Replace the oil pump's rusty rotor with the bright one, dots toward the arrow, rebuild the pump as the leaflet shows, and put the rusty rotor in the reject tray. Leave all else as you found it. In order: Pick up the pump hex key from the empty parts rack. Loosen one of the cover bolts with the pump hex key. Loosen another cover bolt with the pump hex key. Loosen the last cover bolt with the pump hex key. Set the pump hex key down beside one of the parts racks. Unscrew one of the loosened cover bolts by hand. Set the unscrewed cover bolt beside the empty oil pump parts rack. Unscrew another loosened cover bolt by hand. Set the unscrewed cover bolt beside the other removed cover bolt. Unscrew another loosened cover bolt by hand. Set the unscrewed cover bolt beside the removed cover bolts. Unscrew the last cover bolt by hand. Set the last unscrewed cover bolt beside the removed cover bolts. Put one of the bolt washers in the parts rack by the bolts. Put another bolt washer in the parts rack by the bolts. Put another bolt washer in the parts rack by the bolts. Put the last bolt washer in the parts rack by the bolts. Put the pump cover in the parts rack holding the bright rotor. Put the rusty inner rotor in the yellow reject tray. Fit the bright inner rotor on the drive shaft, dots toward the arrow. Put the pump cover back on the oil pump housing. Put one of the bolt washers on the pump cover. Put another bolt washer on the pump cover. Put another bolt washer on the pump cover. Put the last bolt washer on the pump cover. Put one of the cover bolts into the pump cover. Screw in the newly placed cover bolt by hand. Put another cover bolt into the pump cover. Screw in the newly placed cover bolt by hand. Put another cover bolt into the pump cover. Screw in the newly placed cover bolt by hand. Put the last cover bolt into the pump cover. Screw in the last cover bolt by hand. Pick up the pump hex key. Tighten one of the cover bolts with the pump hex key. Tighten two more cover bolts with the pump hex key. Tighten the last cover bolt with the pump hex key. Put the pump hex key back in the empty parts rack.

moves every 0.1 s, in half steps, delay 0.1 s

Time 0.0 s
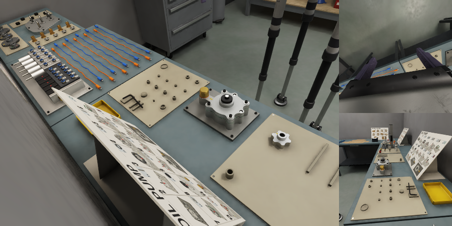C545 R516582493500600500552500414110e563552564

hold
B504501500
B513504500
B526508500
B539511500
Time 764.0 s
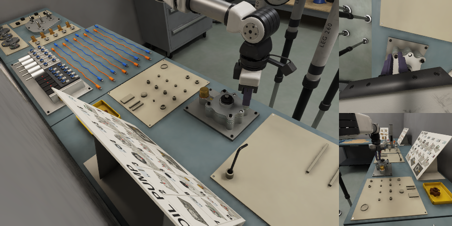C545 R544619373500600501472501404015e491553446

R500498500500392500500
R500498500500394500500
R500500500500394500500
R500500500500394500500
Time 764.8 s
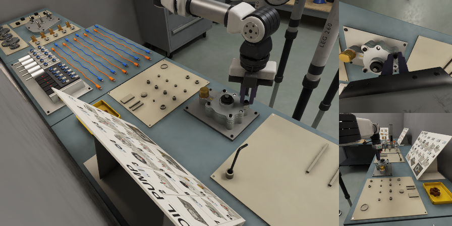C545 R544618374499600500597501476015e490558446

R500500500500440500500
R500500500500470500500
hold
R500500500500500500500
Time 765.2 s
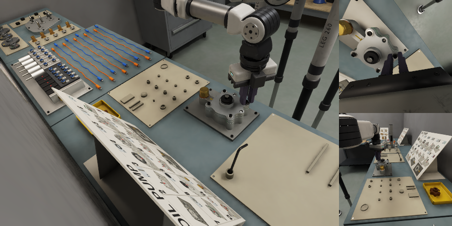C545 R544619374499600500598500521015e490559446

hold
R500500500500500500495
hold
R500500500500500500495
R500500500500500500496
R502500502500500500497
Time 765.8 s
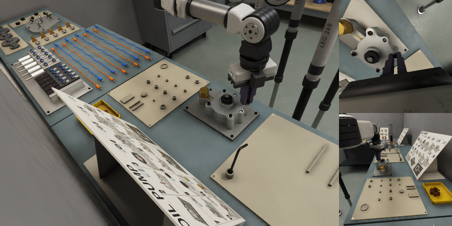C545 R544619374499600500598501522010e490559446

hold
R502500502500508500497
R502500500500530498500
R502500500500556498500
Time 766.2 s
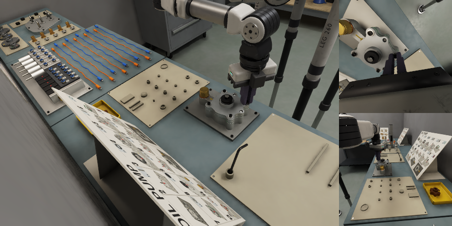C545 R544619374499600500598501519009e490559446

R502500500500582500500
R502500500500598500500
R502500500500606500500
R502500500500608500500e500494500
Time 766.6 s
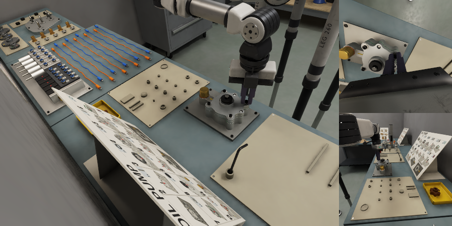C545 R544619374499600500593501464009e490557446

R500500500500606500500
R500500500500606500500
R500500500500608500500
R500500500500608500500
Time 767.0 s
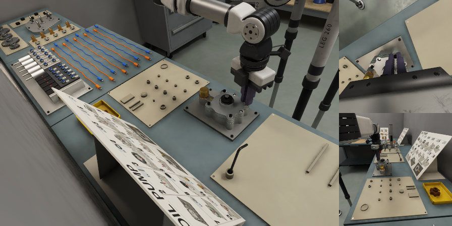C545 R544619373499600501538501408009e491555446

R500500502500606500500e500494502
R500500502500606500500
R500500502500606500500
R500500502500608500500
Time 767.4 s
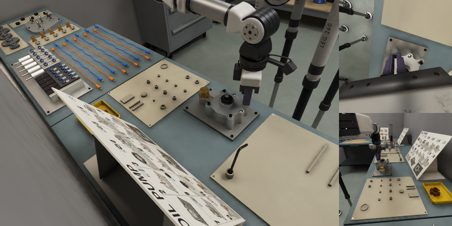C545 R544619373500600501460501408009e491553446

R500500502500608500500
R500500502500606500500e500490500
R500500502500606500500
R502500502500608500500
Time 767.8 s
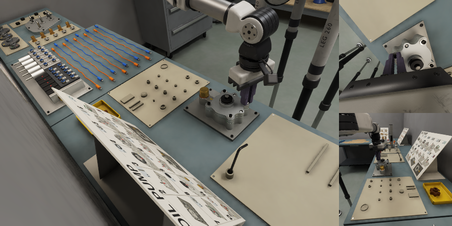C545 R544619373501600500406501466009e491550446

R502500502502608500500
R502500502502606500500
R502500502502606500500
R502500502500606500500
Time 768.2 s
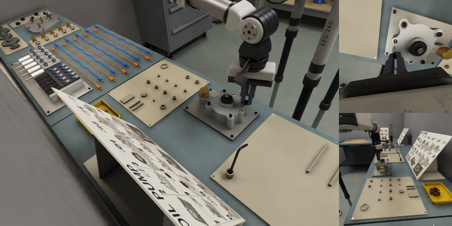C545 R544619373500600500410500544009e492546446

R502500502500606500500
R502500502500606500500
R502500502502608500500
R502500502502602500500
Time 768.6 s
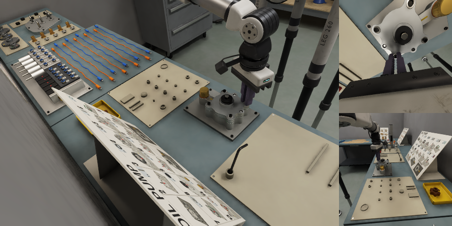C545 R543619373500600499470501595009e493542446

R502500502500582500500
R502500502500558500500
R502500502500530498500
hold
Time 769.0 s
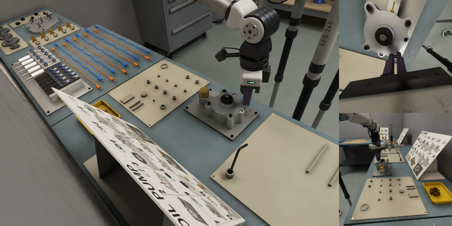C545 R544619374499600500531501595009e494538445

hold
R500500500500500500500
hold
hold
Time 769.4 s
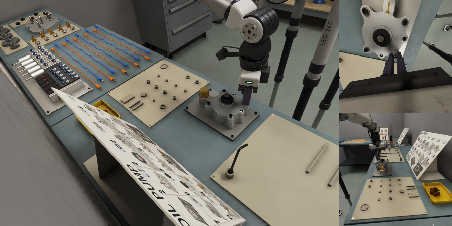C545 R544619374500600499536501593009e494538446

hold
R500500500500500500507
hold
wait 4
R500500500500494500500
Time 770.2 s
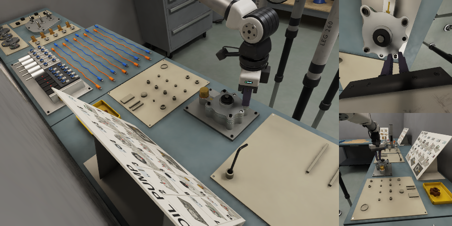C545 R544619374500600499536501593016e494538446

R502500500502474500500
R502500500502450500500
R500500500500422500500
R500498500500402500500
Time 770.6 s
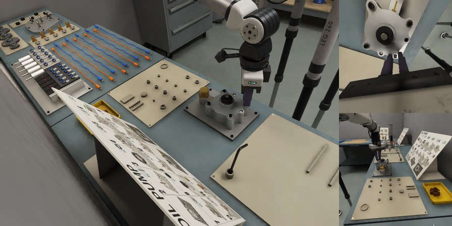C545 R544619374500600500517500599016e493539445

R500498500500396500500
R500500500500394500500
R500500502500394500500
R500500500500392498500e494524502
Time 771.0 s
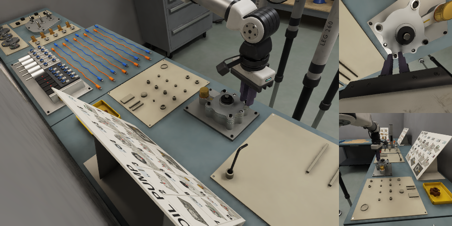C545 R544619373500600500444500583016e493542446

R500500500500392500500
R500502500500394500500
R502502500500394500500
R500500500500394500500
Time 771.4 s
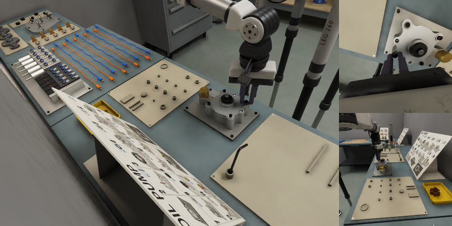C545 R544619374500600500401500517016e492546446

R500500500500392500500
R500500500500392500500e498520500
R500500500500394500500
R500500500500394500500
